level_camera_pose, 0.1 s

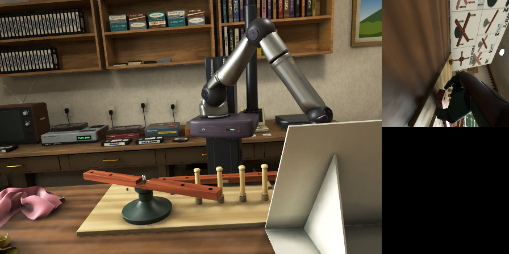R 266 307 757, -77 64 2, -2 0 -100, 32, tips 15 14 125, 15 80 126, 6 43 74, -10 41 64, -21 39 59. Base. Camera 348, -1 19 98, 100 7 0
R567577439423564502498500400032t500500500i500500500m500500500r500500500l500500500 B500500500

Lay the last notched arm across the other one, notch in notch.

R563568439426567502498500400032t500499500r500500501l500500501
